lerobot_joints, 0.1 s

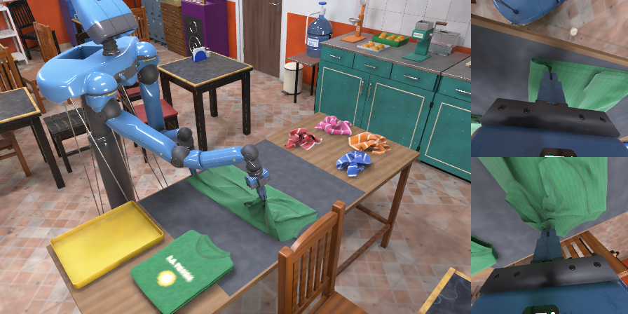R joints 2 51 56 -1 -92 49, 755 -248 963, 26 -3 -97, 76 63 18, 4. L joints -37 -6 125 0 -109 3, 344 16 855, 13 -9 -99, 57 82 0, 3. Torso joints 657. Base. Camera 911 -1441 1981, -18 81 -56, 98 20 -3
{"right_j1.pos": 2.3, "right_j2.pos": 50.8, "right_j3.pos": 56.5, "right_j4.pos": -1.4, "right_j5.pos": -92.3, "right_j6.pos": 48.6, "right_grip.pos": 4, "left_j1.pos": -37.4, "left_j2.pos": -6.3, "left_j3.pos": 124.7, "left_j4.pos": -0.5, "left_j5.pos": -109.0, "left_j6.pos": 2.8, "left_grip.pos": 3, "t1.pos": 657.1, "forward.pos": 0.0, "left.pos": 0.0, "turn_left.pos": 0.0}

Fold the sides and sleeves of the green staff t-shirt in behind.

{"right_j1.pos": 0.3, "right_j2.pos": 51.9, "right_j3.pos": 52.0, "right_j4.pos": -2.2, "right_j5.pos": -87.6, "right_j6.pos": 56.8, "right_grip.pos": 6, "left_j1.pos": -36.4, "left_j2.pos": -6.1, "left_j3.pos": 124.1, "left_j4.pos": -0.3, "left_j5.pos": -109.2, "left_j6.pos": 1.9, "left_grip.pos": 0, "t1.pos": 657.0, "forward.pos": 0.0, "left.pos": -0.1, "turn_left.pos": 0.0}
